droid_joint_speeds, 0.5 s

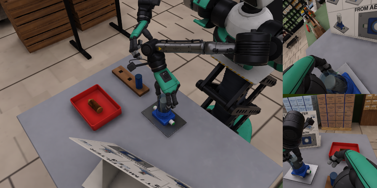R joints 89 91 -66 131 -82 47 -125, 452 -186 193, 0 64 -77, 100 0 0, 65, tips 15 7 124, 24 86 125, 6 87 125, -9 40 66, -21 39 60. L joints 125 -1 -117 72 106 -107 152, 518 22 111, 0 0 -100, 0 -100 0, 48, tips 15 -14 125, 24 -77 126, 6 -76 125, -10 -41 57, -21 -40 52. Torso joints 203. Base. Camera 904 468 809, -36 -57 -74, -82 57 -5

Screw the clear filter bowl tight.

[0.00, 0.00, 0.00, 0.00, 0.00, 0.00, 0.00, 0.32, 0.000, 0.000, 0.000, 0.000, 0.000, 0.000, 0.000, 0.000, 0.000, 0.000, 0.000, 0.000, 0.000, 0.000, 0.000, 0.06, 0.11, 0.03, 0.28, -0.22, 0.17, -0.31, 0.66, 0.000, 0.000, 0.000, 0.000, 0.000, 0.000, 0.000, 0.000, 0.000, -0.001, -0.002, -0.001, -0.001, -0.003, -0.002, 0.000, 0.000, 0.000, 0.000]
